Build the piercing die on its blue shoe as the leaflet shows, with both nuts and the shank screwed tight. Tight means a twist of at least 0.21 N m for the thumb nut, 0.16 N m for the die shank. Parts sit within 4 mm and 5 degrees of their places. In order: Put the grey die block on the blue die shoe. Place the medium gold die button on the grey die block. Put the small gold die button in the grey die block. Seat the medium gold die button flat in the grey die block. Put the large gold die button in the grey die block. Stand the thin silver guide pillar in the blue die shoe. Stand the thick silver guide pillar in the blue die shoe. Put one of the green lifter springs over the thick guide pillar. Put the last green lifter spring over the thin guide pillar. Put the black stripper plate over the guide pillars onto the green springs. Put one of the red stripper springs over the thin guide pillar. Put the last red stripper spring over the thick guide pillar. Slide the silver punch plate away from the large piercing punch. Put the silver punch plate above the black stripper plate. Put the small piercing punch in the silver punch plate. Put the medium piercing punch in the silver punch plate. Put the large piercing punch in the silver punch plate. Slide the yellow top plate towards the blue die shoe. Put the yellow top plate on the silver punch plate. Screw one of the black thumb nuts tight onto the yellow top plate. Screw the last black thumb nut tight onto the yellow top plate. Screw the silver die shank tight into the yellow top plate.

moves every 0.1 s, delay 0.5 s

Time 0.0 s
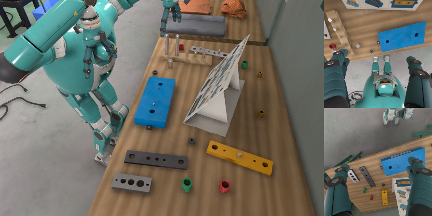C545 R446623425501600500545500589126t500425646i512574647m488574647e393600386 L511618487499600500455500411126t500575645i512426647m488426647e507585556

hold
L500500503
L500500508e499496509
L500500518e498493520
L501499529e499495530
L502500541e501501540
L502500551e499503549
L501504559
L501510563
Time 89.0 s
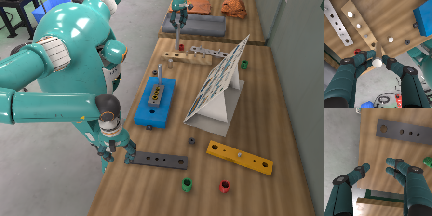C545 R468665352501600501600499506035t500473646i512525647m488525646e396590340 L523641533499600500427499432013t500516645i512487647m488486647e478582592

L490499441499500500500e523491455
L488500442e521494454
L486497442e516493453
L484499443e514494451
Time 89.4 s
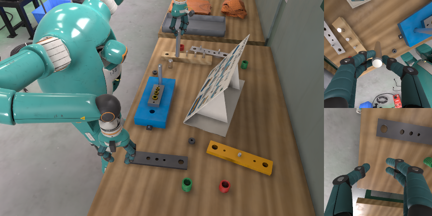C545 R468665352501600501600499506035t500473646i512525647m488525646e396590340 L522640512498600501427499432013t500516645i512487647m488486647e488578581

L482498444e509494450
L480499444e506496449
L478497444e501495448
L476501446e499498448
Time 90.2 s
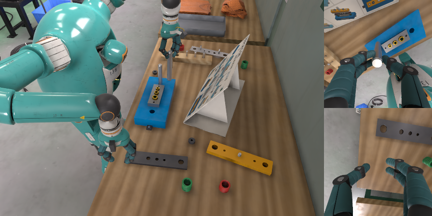C545 R468665352501600501600499506035t500473646i512525647m488525646e396590340 L508640459498600501427499432013t500516645i512487647m488486647e503572532

L482501469e489501470
L486506477
L491513486
L495517493
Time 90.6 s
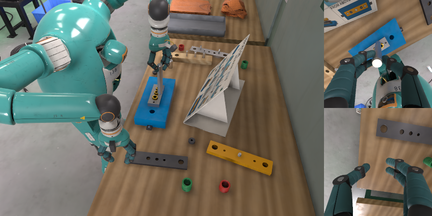C545 R468665352501600501600499506035t500473646i512525647m488525646e396590340 L498640439498600501427499432013t500516645i512487647m488486647e501572515

L498516497
L500510499
L500504501
hold
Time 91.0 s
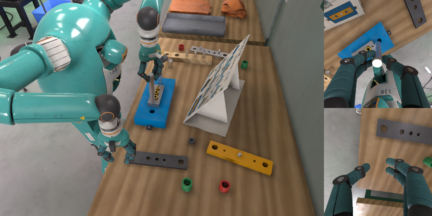C545 R468665352501600501600499506035t500473646i512525647m488525646e396590340 L491644426498600500427499432013t500516645i512487647m488486647e496574500

hold
hold
L500502499500500499500
L501506499500500498500
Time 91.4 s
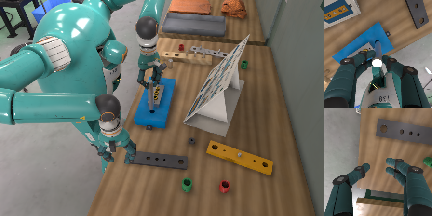C545 R468665352501600501600499506035t500473646i512525647m488525646e396590340 L490649426498600500427499432013t500516645i512487647m488486647e497576498

L500508499501500498500i500512495
L500509500
L500511500
L500513501
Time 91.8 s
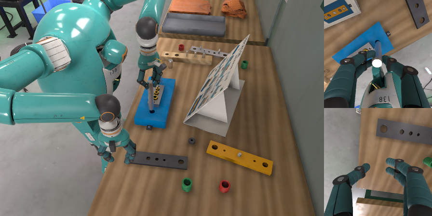C545 R468665352501600501600499506035t500473646i512525647m488525646e396590340 L490650426499600500427499432013t500516645i512487647m488486647e497576498

L500514500
L500514500
L499512500
L499508500
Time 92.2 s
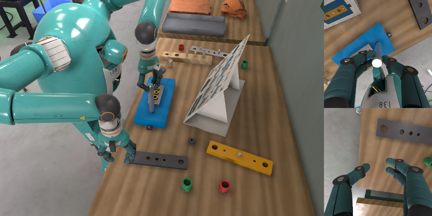C545 R468665352501600501600499506035t500473646i512525647m488525646e396590340 L490654425501600501427501432013t500516645i512487647m488486647e497578497

L500503500
hold
hold
Lt500489495i500509496m500509496
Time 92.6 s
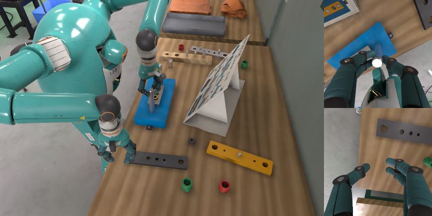C545 R468665352501600501600499506035t500473646i512525647m488525646e396590340 L490661425501600501427501432013t500516645i512487647m488486647e498582496

L500497500t500496499i500503499m500503499
Lt500501500i500499500m500499500
Lt500502500i500498500m500498500
Lt500503500i500497500m500497500
Lt500504500i500496500m500496500
Lt500512500i500486500m500487500
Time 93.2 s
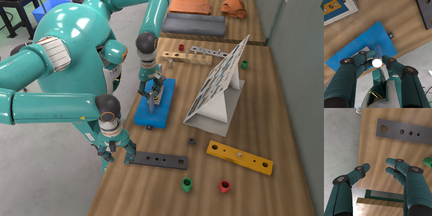C545 R468665352501600501600499506035t500473646i512525647m488525646e396590340 L490662425501600501427501432013t500516645i512487647m488486647e498582496

Lt500509500i500488500m500489500
hold
R500502500 L500499500
R500507500500500501500e502504499 L500498500500500499500m500500499e502498500
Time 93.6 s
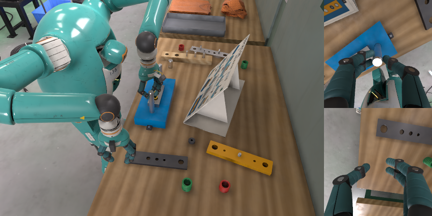C545 R468665352501600501600499506035t500473646i512525647m488525646e396590340 L490661425501600501427501432020t500520646i512483647m488482647e498582496

R500511500e504509499 Le506500500
R500515500501500501500e503513499 L500500500e511505500
R500515500e500514501 Le512507501
R500516500500500500500e500515502 Le513509501
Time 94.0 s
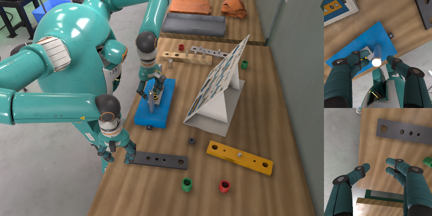C545 R468665352501600501600499506035t500473646i512525647m488525646e396590340 L490661425501600501427501432040t500529646i512472647m488472647e498582496

R500516500e500514503 Le511510501
R500517500e500512504 L500498500500500500500e510512501
R501516500e500509506 Le508512501
R500517500500500499500e501507507 L499500500e507514501
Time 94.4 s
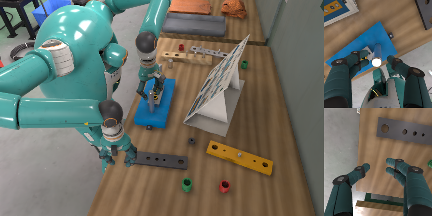C545 R468673352499600502600501506035t500473646i512525647m488525646e397595340 L491662425501600501427501432040t500529646i512471647m488472646e502584496

R500514500e500504508 Le505512500
R500510500e501501507 L500499500e503510500
R500508500e502499507 L500502500e503509500
R501504500500500499500e502495506
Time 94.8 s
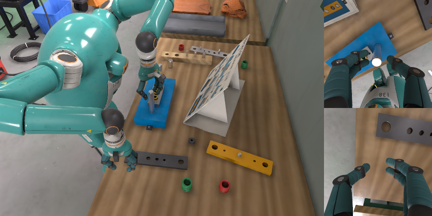C545 R468680352499600501600501505035t500473646i512525647m488525646e398600341 L490661425501600501427501432040t500529646i512471647m488472646e507589496

Re501493504 L500501500
R500500500
hold
hold
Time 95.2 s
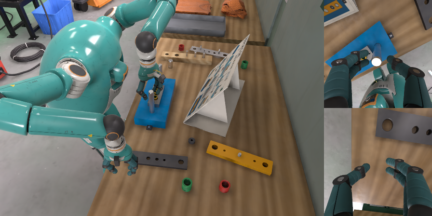C545 R468685352500600501600500505035t500473646i512525647m488525646e398601345 L490661425501600501427501432040t500529646i512471647m488472646e508594497

hold
L500495500
L500487500
L500477500500500501500
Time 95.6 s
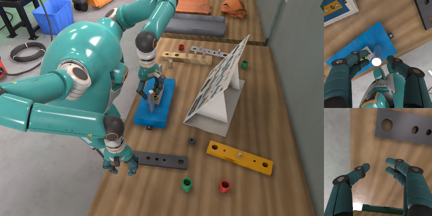C545 R468685352501600501600499506035t500473646i512525647m488525646e399599346 L490661426501600501427502432040t500529646i512471647m488472646e508594497

L501471500500500502500
L500475500
L500483500500500501500
L500492500500500501500
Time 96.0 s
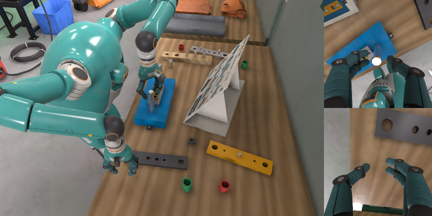C545 R468685352501600501600499506035t500473646i512525647m488525646e399599346 L490659425501600501427501432040t500529646i512471647m488472646e508593497

hold
hold
L500500500
B500500499
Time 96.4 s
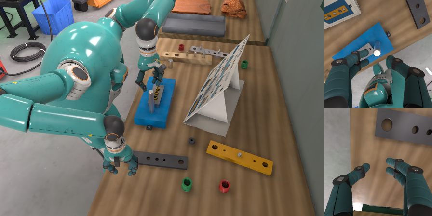C545 R468686352501600501600499506035t500473646i512525647m488525646e399599346 L490649426499600501427500432040t500529646i512471647m488472646e507590498

L500500500 B501502491
B503505477
B505508460
B507510447
B508512437
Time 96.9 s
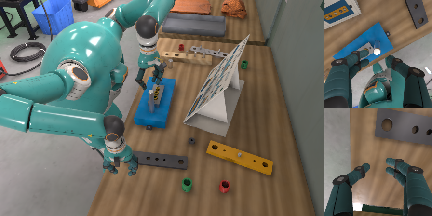C545 R468686352501600501600499505035t500473646i512525647m488525646e399599346 L490648425499600501427499432040t500529646i512471647m488472646e507590498

B509513432
B509513432
B508512437
B507510446
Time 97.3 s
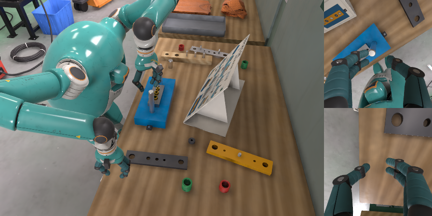C545 R459686350501600501600499497035t500473646i512525647m488525646e392599349 L488648421499600501421499438040t500529646i512471647m488472646e509590493

B505507458
B503505474
B501502490
hold
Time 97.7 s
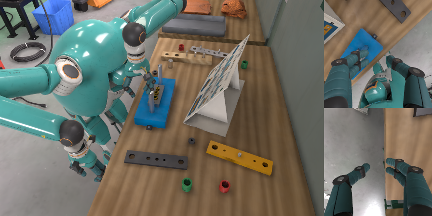C545 R435686348501600500597499475035t500473646i512525647m488525646e368599363 L479648411499600501410499457040t500529646i512471647m488472646e517590475

hold
hold
hold
L501499501t500501500m500499500
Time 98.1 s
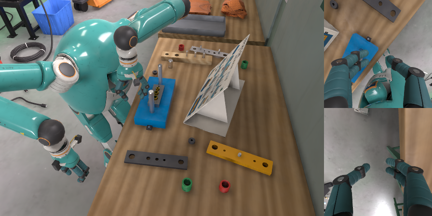C545 R426686348501600500594499466035t500473646i512525647m488525646e360599370 L475648407499600501406499466040t500529646i512471647m488472646e518590468

L502495505t500509500i500492499m500491500
L505489511t500511500i500490499m500489500
L510478521i500491500
L516469531i500495500
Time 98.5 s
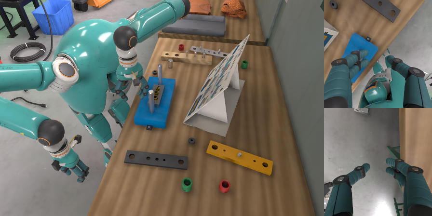C545 R426686348501600500594499467035t500473646i512525647m488525646e360599369 L475648407499600501406499465040t500529646i512471647m488472646e518590468

L522468542
L527473549e524488549
L532482553
L535490554
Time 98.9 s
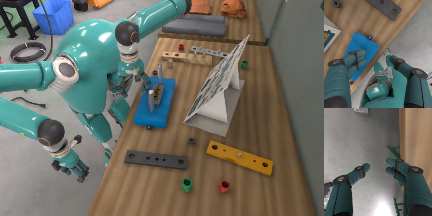C545 R426686348501600500594499467035t500473646i512525647m488525646e360599369 L477644411499600501406499465055t500537646i512465646m488465646e520589470

L537497553
L538500552e520510559
L539500550e515512560
L540500548e511516558
